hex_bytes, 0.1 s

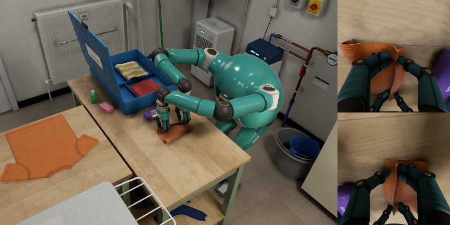R 118 1108 1253, 0 100 -1, 56 -1 -83, 15, tips 0 -16 144, 12 16 145, -12 16 145. L 8 1107 1180, 0 100 0, -56 0 83, 17, tips 0 17 144, 12 -16 145, -12 -16 145. Base. Camera 1925, 3 64 77, 100 -4 0

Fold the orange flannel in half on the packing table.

800800800800800800C668007EA80380080080080080E801800800800800800800C6E80080C801800800800800800800800800800
